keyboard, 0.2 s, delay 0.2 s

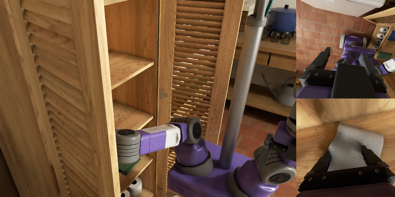R -362 795 943, -55 74 39, 57 -1 82, 94. L 319 445 401, 0 100 0, -83 0 56, 94. Camera 1610, 0 51 86, 100 0 0

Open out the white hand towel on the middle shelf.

R> a9 f2 s1 e8
